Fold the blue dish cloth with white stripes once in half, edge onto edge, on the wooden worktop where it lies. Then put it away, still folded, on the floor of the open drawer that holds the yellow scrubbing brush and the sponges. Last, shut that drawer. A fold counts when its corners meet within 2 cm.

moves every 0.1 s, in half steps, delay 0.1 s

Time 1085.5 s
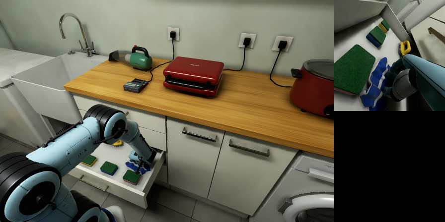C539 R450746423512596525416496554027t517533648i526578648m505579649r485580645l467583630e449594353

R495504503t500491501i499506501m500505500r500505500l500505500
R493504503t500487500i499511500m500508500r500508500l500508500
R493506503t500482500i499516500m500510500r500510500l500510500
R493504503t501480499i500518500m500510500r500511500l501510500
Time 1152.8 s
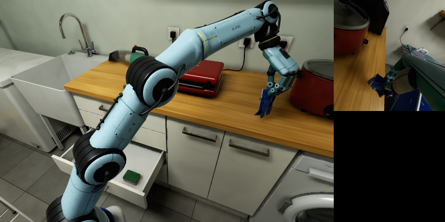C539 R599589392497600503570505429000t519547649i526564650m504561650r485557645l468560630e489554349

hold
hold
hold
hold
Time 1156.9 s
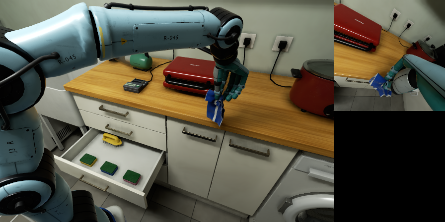C539 R543588382494599491566511575000t520547649i526564650m504560650r485557645l468560630e434528310

R427516499501454502500
R425526505500452500500
R425530509502452499500
R424534512502452499500
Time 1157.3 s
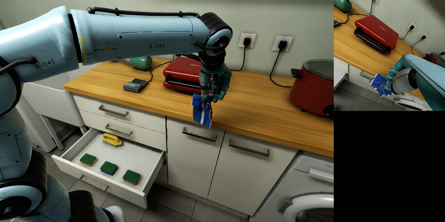C539 R531591383497599490542510590000t520547649i526564650m504560650r485557645l468560630e428528307

R424536512503452501500
R424538512503452501500
R425538513502452499500
R425538513502454499500
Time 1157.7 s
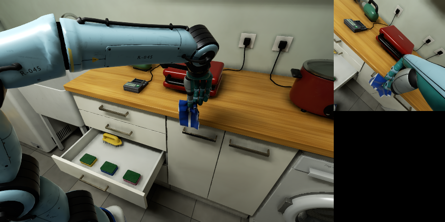C539 R518598385501600491515509598000t520547649i526564650m504560650r485557645l468560630e424528304

R423540514502454499500
R417548517502452499500
R412558519502452499500
R406572526503454501500
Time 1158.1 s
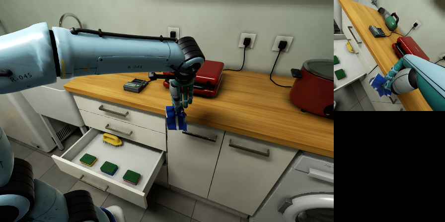C539 R504606388505600493487508599000t520547649i526564650m504559650r485557645l468560630e420529302

R403582528504456500500
R400590532504458500500
R401594533504460500500
R402596535504462500500
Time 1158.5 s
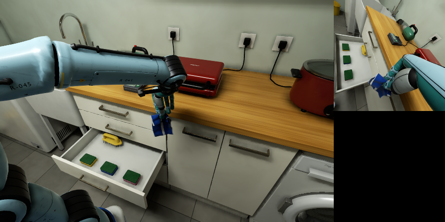C539 R488620393508600497463506593000t520547649i526564650m504559650r485557645l468560630e419530301

R402594535504462500500
R401594533504462500500
R403596533504462500500e523504520
R402596535506464499500e526504527
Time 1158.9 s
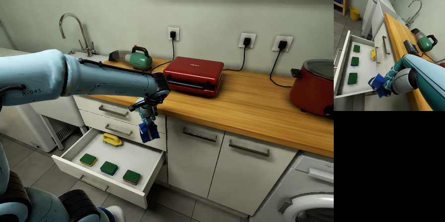C539 R471636399509600501443505582000t520547649i526564650m504559649r485557645l468560630e422531302

R403594537506464499500
R401592538506468499500
R402592540506472499500
R402592542506476499500
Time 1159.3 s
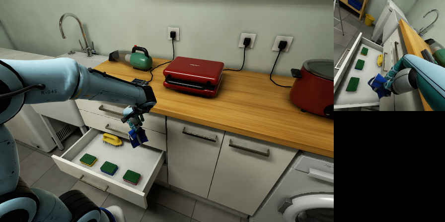C539 R454652406510599506428503569000t520547649i526564650m504559649r485557645l468560630e426533308

R401590542508480498500i498488495
R401588544509482500500
R400588545509482500500
R400588547509482500500
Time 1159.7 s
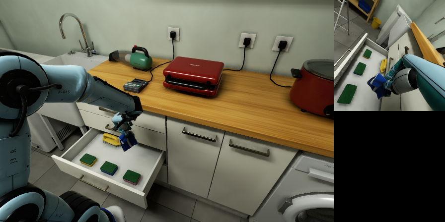C539 R438667414511599511420502561000t520547649i526565650m504559649r485557645l468560630e429537318

R400588545508482498500
R400588545508484498500
R400588547509486500500
R401588549509488500500
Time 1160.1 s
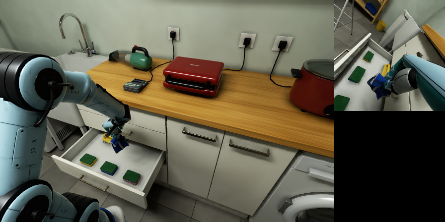C539 R421682422511598516415501553000t520548649i526565650m504559649r485557645l468560630e429544330

R403588548507488501500
R406588549
R409586547504494500500
R419576545e473560566
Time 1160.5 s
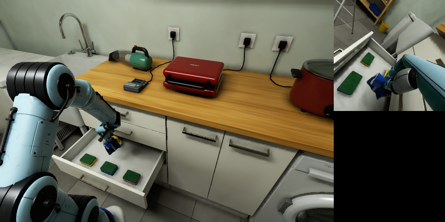C539 R405697431511598519412501548000t520548649i526565650m504559649r485557645l468560630e425554343

R434562538
R456540525
hold
R491506504502500504500
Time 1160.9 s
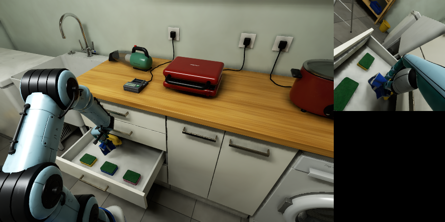C539 R397706436511597520412500547000t520548649i526565650m504559649r485557645l468560630e422561350

hold
R500500500
hold
hold
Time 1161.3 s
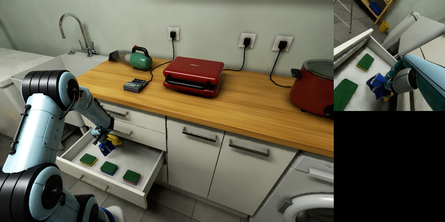C539 R396706436510597520412499547000t520548649i526565650m504559649r485557645l468560630e422561350

hold
hold
hold
hold
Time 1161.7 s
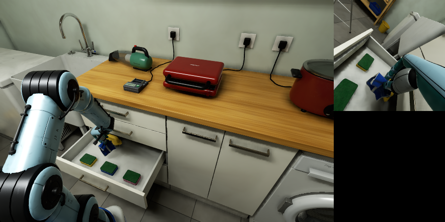C539 R396706436510597520412499547000t520548649i526565650m504559649r485557645l468560630e422561350

hold
hold
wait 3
R498502501
R488512508
